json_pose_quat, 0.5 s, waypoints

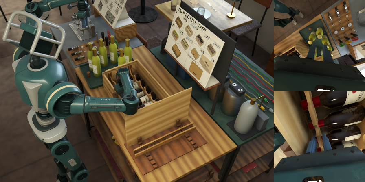R 455 -114 104, 0 0 -100, 99 -12 0, 21. L 478 350 387, -1 0 -100, 78 62 0, 24. Base. Camera -240 -1199 1483, 41 56 -72, 81 -59 0
{"right": {"position": [0.455, -0.114, 0.104], "rotation": [0.000, 0.749, 0.663, 0.000], "gripper": 0.021}, "left": {"position": [0.478, 0.350, 0.387], "rotation": [0.003, -0.435, -0.901, 0.001], "gripper": 0.024}, "base": [0.000, 0.000, 0.000]}

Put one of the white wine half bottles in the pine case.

{"right": {"position": [0.455, -0.113, 0.125], "gripper": 0.024}, "left": {"position": [0.487, 0.337, 0.382], "rotation": [0.002, -0.486, -0.874, -0.028], "gripper": 0.055}}
